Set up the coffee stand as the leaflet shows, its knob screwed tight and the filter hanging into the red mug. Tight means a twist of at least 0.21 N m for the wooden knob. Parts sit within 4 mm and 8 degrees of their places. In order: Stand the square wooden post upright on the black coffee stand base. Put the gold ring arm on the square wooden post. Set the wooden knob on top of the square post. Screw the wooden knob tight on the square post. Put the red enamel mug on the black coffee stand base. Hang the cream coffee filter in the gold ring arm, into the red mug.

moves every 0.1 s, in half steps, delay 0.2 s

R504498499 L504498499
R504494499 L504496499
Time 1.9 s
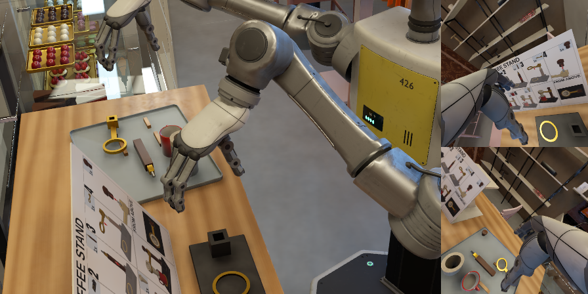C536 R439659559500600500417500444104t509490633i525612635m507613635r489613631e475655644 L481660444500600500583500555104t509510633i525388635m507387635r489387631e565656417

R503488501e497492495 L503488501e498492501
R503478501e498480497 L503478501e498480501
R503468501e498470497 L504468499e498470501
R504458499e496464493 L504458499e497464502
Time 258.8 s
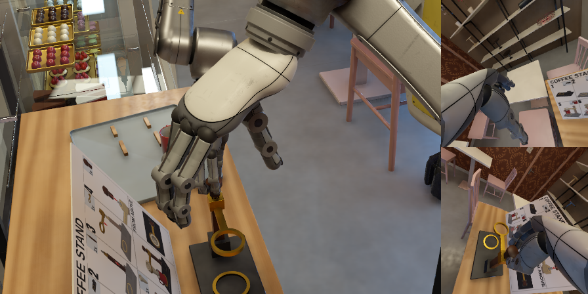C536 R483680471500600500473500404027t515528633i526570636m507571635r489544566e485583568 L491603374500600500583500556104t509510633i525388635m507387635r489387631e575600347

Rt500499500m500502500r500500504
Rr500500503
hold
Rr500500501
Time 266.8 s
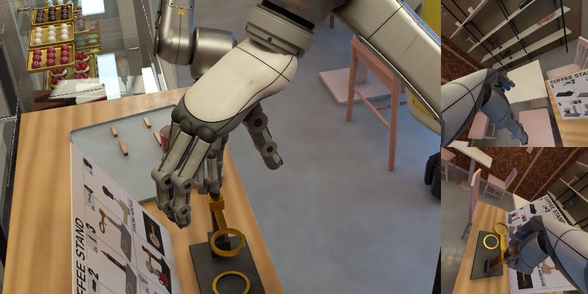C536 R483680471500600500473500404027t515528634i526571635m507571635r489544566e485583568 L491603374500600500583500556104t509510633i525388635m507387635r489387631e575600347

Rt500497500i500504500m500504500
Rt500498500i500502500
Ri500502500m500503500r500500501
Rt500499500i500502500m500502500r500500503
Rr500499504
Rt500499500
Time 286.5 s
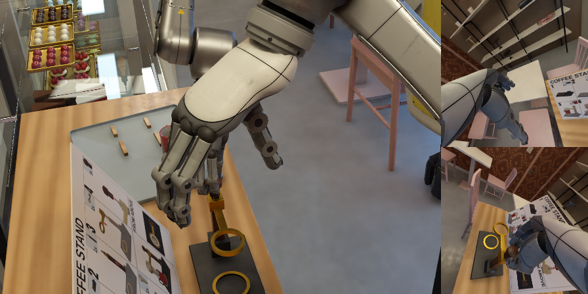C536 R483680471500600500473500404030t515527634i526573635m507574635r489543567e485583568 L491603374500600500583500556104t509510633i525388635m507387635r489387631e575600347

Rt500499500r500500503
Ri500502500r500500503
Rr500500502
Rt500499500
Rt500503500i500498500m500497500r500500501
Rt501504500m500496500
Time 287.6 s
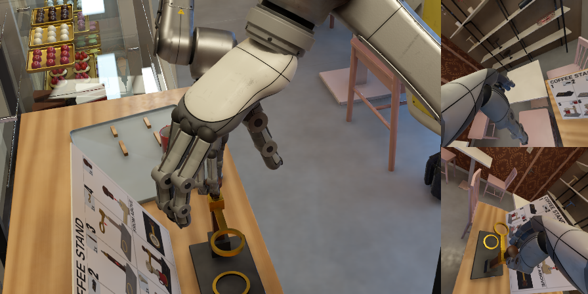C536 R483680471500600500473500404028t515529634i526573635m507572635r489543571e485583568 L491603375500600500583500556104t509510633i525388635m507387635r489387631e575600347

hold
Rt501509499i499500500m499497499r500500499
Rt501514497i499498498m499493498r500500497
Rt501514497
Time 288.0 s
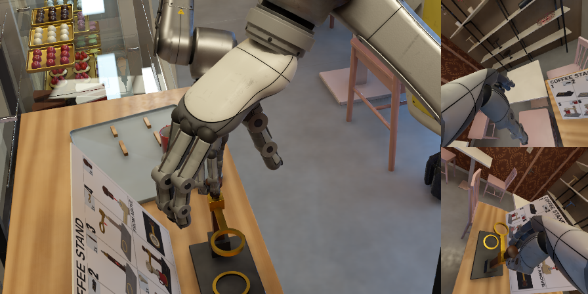C536 R483680471500600500473500404026t515528634i525570636m507571635r489543571e485583568 L491603374500600500583500556104t509510633i525388635m507387635r489387631e575600347

Rt501514497i500495499m500494498r500500497
Rt501515496i499494499m500492498r500500497
Rt500507498i500497499m500496499r500500499
Rt500499500i500500499m499500500r500500502
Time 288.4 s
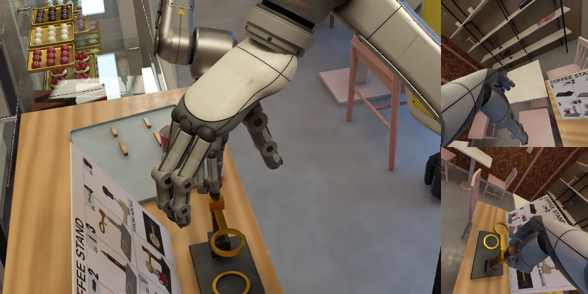C536 R483680471500600500473500404022t515531634i525570635m507570635r489543567e485583568 L491603375500600500583500556104t509510633i525388635m507387635r489387631e575600347

Ri500501500m500501500r500500502
Rt500499500i500502500
Rm500502500
Rt500499500i500502500
Rt500497499i500503500m500504499
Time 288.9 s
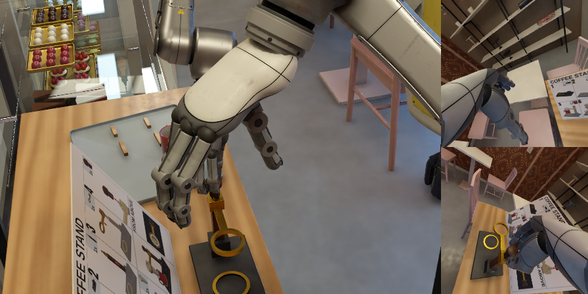C536 R483680471500600500473500404027t515529634i525571635m506571635r489543568e485583568 L491603374500600500583500556104t509510633i525388635m507387635r489387631e575600347

Ri500502500m500503500
Rt500498500
Ri500501501m500502501r500500502
Rt500499501i500502501
Rm501502500r500500502
hold
Ri500501500r500500501
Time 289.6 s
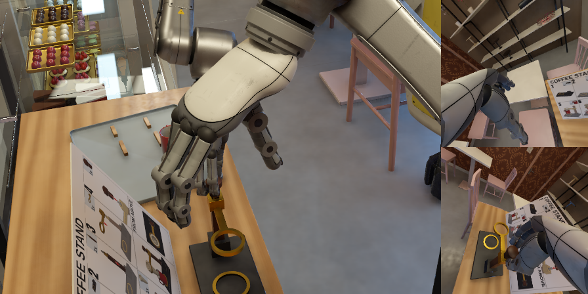C536 R483680471500600500473500404035t514525634i525576635m507576635r489543571e485583568 L491603375500600500583500556104t509510633i525388635m507387635r489387631e575600347

Rt501504500i500496500m500496500
Rt501505500i500495500m500495500
Rt501505500i500495500m500495500
Rt501504500i500496500m500495500
Rt500503499i500499499m500499499
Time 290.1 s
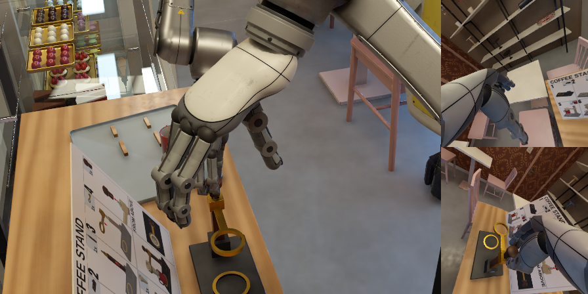C536 R483680471500600500473500404027t515529634i525571636m507572635r489543571e485583568 L491603375500600500583500556104t509510633i525388635m507387635r489387631e575600347

Rt501510497i499496498m500496498r500500498
Rt502519494i499492497m499493496r500500497
Rt502522493i499490497m499490496r500500497
Rt502521493r500500497
Rt501521493i498489497r500500497
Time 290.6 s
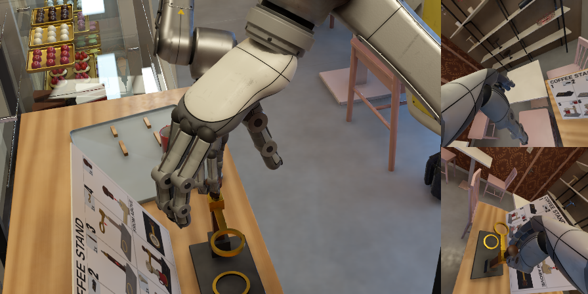C536 R483680471500600500473500404022t516532633i526569634m506570634r489543568e485583568 L491603375500600500583500556104t509510633i525388635m507387635r489387631e575600347

Rt501521493r500500497
Rt501521493r500500497
Rt501521493r500501497
Rt500511497i499495499m500495499r500500499
Rt500501500i501500500m500499500r500500502
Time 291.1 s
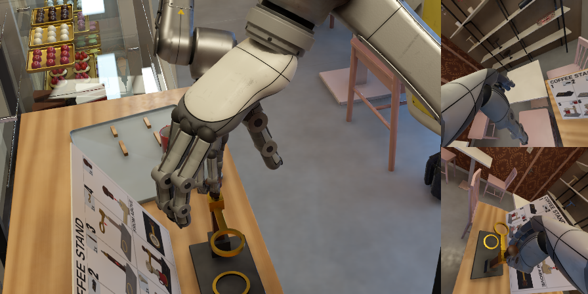C536 R483680471500600500473500404022t516532633i525569635m506569634r489543564e485583568 L491603375500600500583500556104t509510633i525388635m507387635r489387631e575600347

Rt500499500i500501500m500501500
hold
Rt500500499i499501500m500501500
Ri500501500m500502500
Rt500497500i500504500m500504500
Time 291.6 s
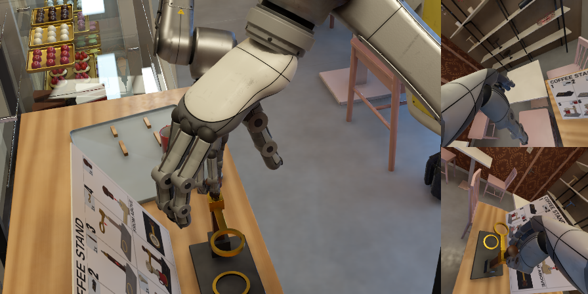C536 R483680471500600500473500404026t515529633i525571635m506571635r489544566e485583568 L491603374500600500583500556104t509510633i525388635m507387635r489387631e575600347

Ri500503500
Rm500501500
Rt500498500i500502500m500501500r500500502
Rm500501500r500500504
Ri500502500r500500504
Rt500499501m501502501r500500503
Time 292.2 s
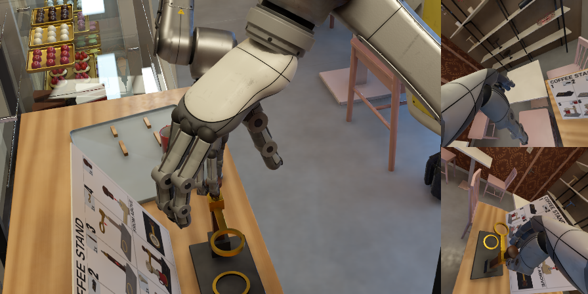C536 R483680471500600500473500404032t515526634i525574635m506574634r489544566e485583568 L491603374500600500583500556104t509510633i525388635m507387635r489387631e575600347

Rr500500502
Rt500502501i500498501m500498501
Rt501505500i501497500m500495500
Rt501506500i501496500m500495500
Rt501506500i500495500m500495500
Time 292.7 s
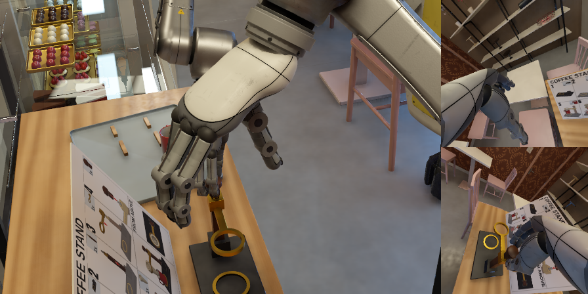C536 R483680471500600500473500404034t514526635i525575636m507575636r489544571e485583568 L491603374500600500583500556104t509510633i525388635m507387635r489387631e575600347

Rt500501500i500496500
Rt500505499i499499500m500498499
Rt501514496i499496498m500494497r500500497
Rt502520493i499493497m500491496
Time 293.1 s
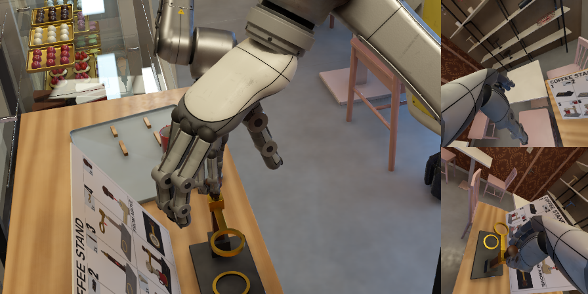C536 R483680471500600500473500404025t515529635i526570635m507571636r489544571e485583568 L491603375500600500583500556104t509510633i525388635m507387635r489387631e575600347

Rt501518494i499494498m499492497r500500497
Rt502520494i499492498m499490496r500500497
Rt501515496i499494499m499492497r500500497
Rt501515496r500500497
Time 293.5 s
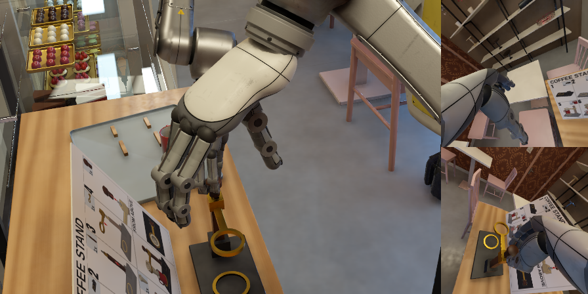C536 R483680471500600500473500404022t516532634i525570635m506570635r489544567e485583568 L491603375500600500583500556104t509510633i525388635m507387635r489387631e575600347

Rt501515496r500501497
Rt500508498i500497499m500496499r500500499
Rt500501500i500500499m501500500r500500502
Rt500499500i500501500m500501500
Ri500501500
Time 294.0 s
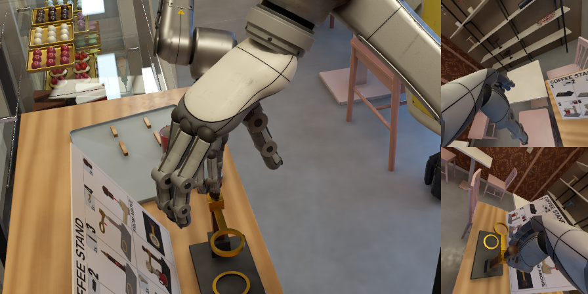C536 R483680471500600500473500404022t515531634i525570635m506570635r489544564e485583568 L491603375500600500583500556104t509510633i525388635m507387635r489387631e575600347

Ri500501500m500501499
Rt500500499i500502500m500502500
Rt500497499i500504500m500505500
Rt499496499i500503500m500504500
hold
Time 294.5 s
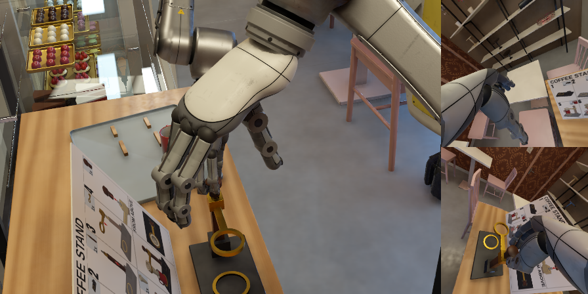C536 R483680471500600500473500404029t515528634i526573635m506573635r489544566e485583568 L491603374500600500583500556104t509510633i525388635m507387635r489387631e575600347

Rt500498500i500501500m500501500r500500502
Rt500499501i500502501r500500503
Rr500500504
hold
hold
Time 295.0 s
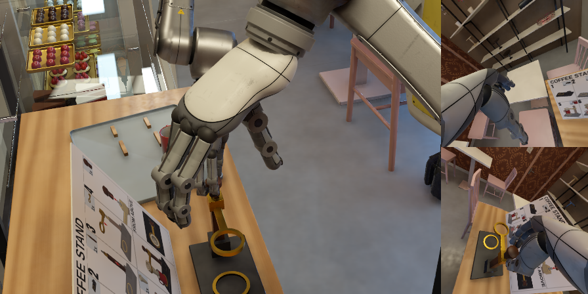C536 R483680471500600500473500404035t514525634i526576635m506576635r489544569e485583568 L491603374500600500583500556104t509510633i525388635m507387635r489387631e575600347

Rt501503500i500496500m501498501r500500501
Rt501505500i500494500m501496501
Ri500494500m500496500
Rt501504500i500496500m500494500
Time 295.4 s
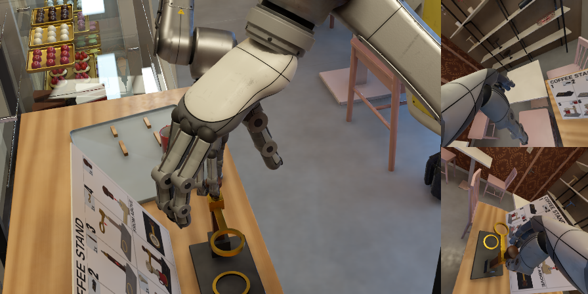C536 R483680471500600500473500404031t515527634i526573636m507574636r489544571e485583568 L491603374500600500583500556104t509510633i525388635m507387635r489387631e575600347

Rt501504500
Rt500504499i500497499m500498499
Rt501513496i499493498m499495497r500500497
Rt502520494i498490497m499491496
Rt501515496i499493498m500493498r500500497
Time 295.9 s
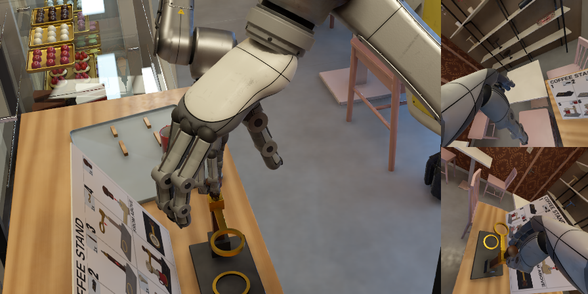C536 R483680471500600500473500404024t515530634i526569635m507571636r489544571e485583568 L491603375500600500583500556104t509510633i525388635m507387635r489387631e575600347

Rt501513497i499493498r500500497
Rt501513497m500494498r500500497
Rt501512497r500500497
Rt500511497i499494498m500495498r500501497
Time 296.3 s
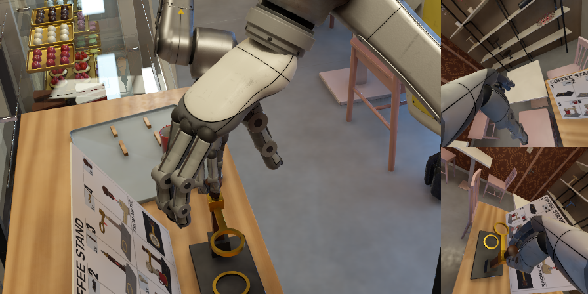C536 R483680471500600500473500404022t515531634i526568635m507570635r489544567e485583568 L491603375500600500583500556104t509510633i525388635m507387635r489387631e575600347

Rt500506499i499497499m500497499r500500499
Rt500501500i500500501m501500500r500500502
Rt500499500i500501500m500501500
hold
Rt500499500i500501500m500501500
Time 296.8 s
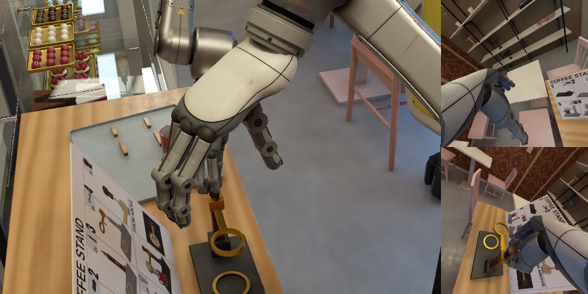C536 R483680471500600500473500404024t515530634i526569636m507570635r489544565e485583568 L491603374500600500583500556104t509510633i525388635m507387635r489387631e575600347

Ri500502500m500501500
Rt499496500i500505500m500506500
Rt499495500i500506500r500499502
Rt499496500m500504500r500499503
Rt500499500r500500504
Rr500500503
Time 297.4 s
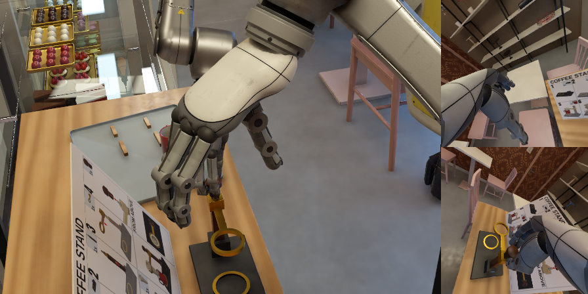C536 R483680471500600500473500404035t514525634i526575636m507576635r489544568e485583568 L491603374500600500583500556104t509510633i525388635m507387635r489387631e575600347

hold
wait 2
Rt501504500i500495500m500496500
Rt501505500i500494500m500495500
Rt501505500i500494500m500495500
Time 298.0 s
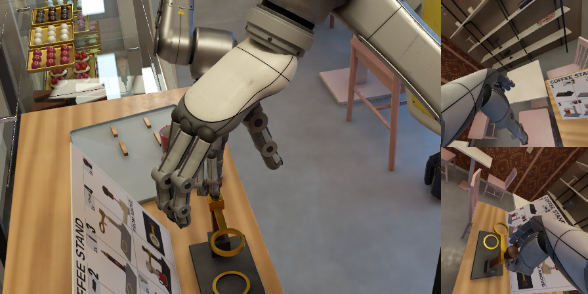C536 R483680471500600500473500404036t514525634i526576636m507577635r489543571e485583568 L491603374500600500583500556104t509510633i525388635m507387635r489387631e575600347

Rt501504500i500496500m500495500
Rt500501500i500498500m500499500
Rt500507498i499496498m500497498r500500499
Rt501516495i499492497m500494497r500500497
